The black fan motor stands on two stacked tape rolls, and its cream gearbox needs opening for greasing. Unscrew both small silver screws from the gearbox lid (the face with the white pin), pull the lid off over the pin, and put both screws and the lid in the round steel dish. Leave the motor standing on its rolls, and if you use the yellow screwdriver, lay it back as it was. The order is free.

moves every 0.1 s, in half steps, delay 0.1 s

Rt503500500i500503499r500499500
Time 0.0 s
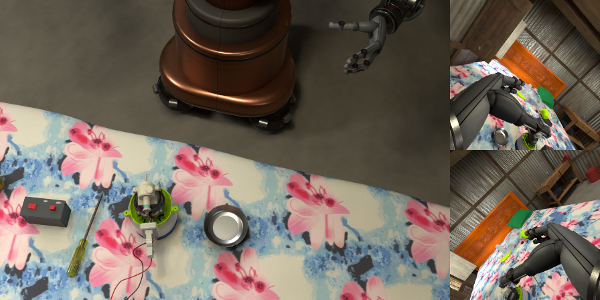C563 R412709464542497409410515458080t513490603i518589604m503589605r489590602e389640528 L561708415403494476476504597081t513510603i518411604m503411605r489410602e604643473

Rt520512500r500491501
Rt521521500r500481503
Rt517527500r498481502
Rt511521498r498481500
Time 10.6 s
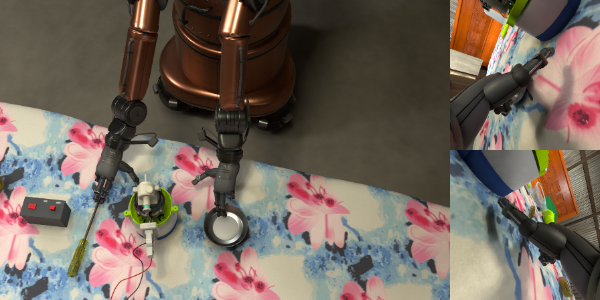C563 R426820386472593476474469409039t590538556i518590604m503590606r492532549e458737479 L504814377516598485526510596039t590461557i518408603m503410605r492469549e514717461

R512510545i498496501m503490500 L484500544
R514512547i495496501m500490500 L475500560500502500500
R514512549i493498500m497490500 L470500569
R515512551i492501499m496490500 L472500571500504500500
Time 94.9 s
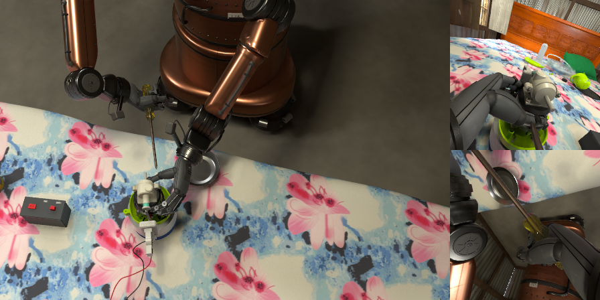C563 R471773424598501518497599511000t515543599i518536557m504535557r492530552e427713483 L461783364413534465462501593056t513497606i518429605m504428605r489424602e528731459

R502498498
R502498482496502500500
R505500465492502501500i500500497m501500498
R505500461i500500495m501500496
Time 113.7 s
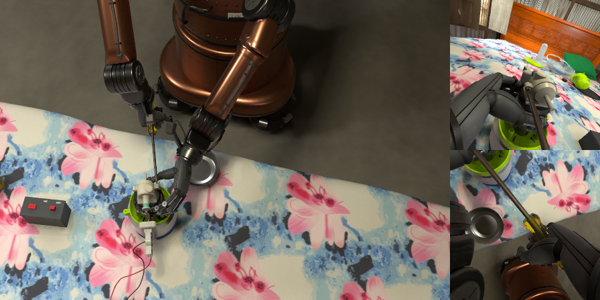C563 R470784414575565512436576494000t515542599i518533554m505532554r492529552e444695477 L461783364413534465463501593056t513496606i518428605m503428605r489424602e528731459

R492504497499498528500
hold
hold
R502498498502500502500
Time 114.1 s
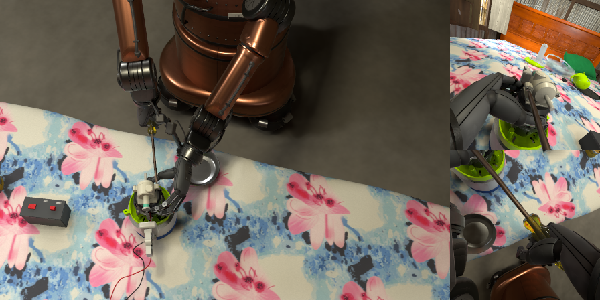C563 R468786413565575511425566492000t515542599i518533554m505532554r492529552e451692476 L461783364413534465463501593056t513496606i518428605m503428605r489424602e528731459

hold
hold
R501500506500500500500
R499498512502498496500
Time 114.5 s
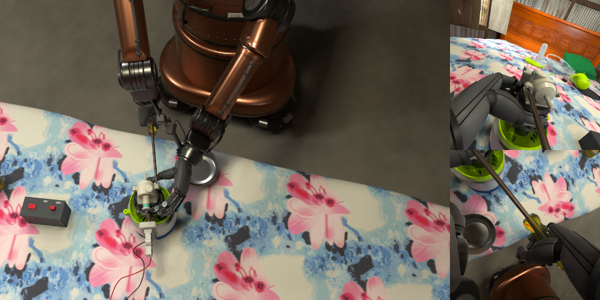C563 R468786413564576510424565492000t515542599i518533554m505532554r492529552e451691476 L461783364413534465463501593056t513496606i518428605m503428605r489424602e528731459

R503492512506498479500
R510490505506500459500
R512486501506500449500
R510484501505500447500
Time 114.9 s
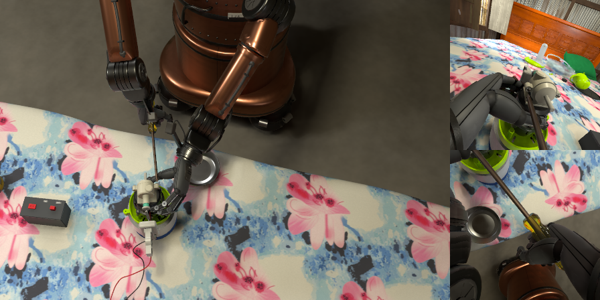C563 R470784415578561513440579494000t515542599i518533554m505532554r492529552e445693477 L461783364413534465463501593056t513496606i518429605m503428605r489424602e528731459

R512482501505502447500
R510484499504502449500
R504482500504500449500
R502482500504500451500
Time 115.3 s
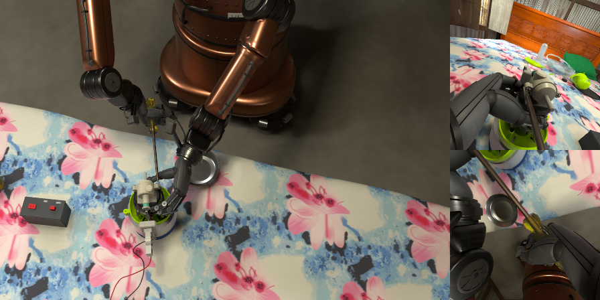C563 R473779415596526514474597498000t515542599i518533554m505532554r492529552e436706479 L461783364413534465463501593056t513496606i518429605m503428605r489424602e528731459

R500488502503500470500
hold
R500498500500500498500
R500500500
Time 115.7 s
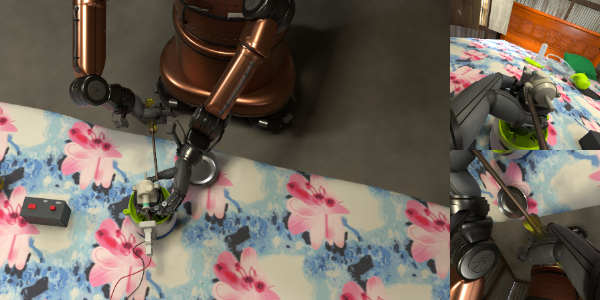C563 R473776415599507515493600500000t515542599i518533554m505532554r492529552e435716480 L461783364413534465463501593055t513496606i518429605m503428605r489424602e528731459

hold
hold
R498500498
hold
R500498498
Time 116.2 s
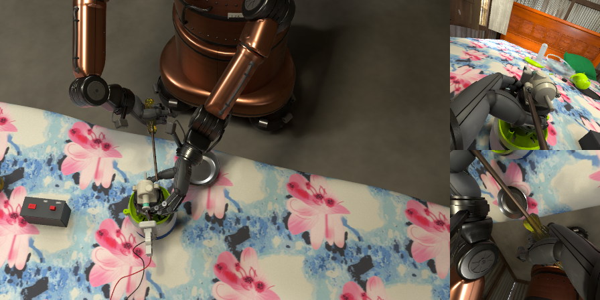C563 R473776415599507514493600500000t515542599i518533554m505532554r492529552e435717480 L461783364413534465463501593055t513496606i518429605m503428605r489424602e528731459

hold
hold
R500498498500500502500
R500502496499500514500
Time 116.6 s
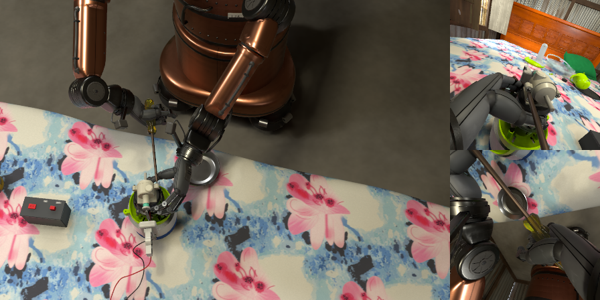C563 R473776415599507515493600500000t515542599i518533554m505532554r492529552e436717479 L461783364413534465463501593055t513496606i518429605m503428605r489424602e528731459

R498510498497500528500
R498512498495500535500
R498514498495500537500
R496510498497500536500
